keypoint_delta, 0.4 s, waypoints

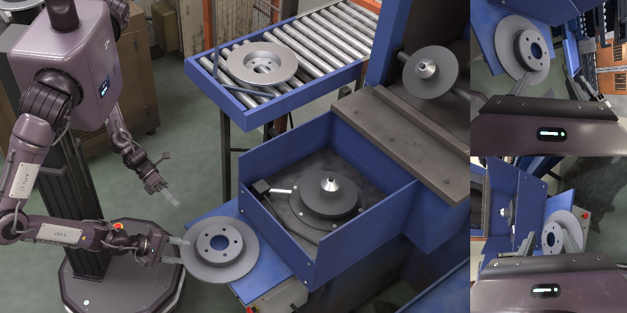R -170 1383 913, 87 47 14, -35 79 -50, 53. L -206 1377 1105, 67 48 -56, 4 -78 -63, 71. Camera 2149, 0 72 69, 100 0 0

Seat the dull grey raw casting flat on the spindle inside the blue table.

R482541486500502496490509520 L496537514489519497470519495
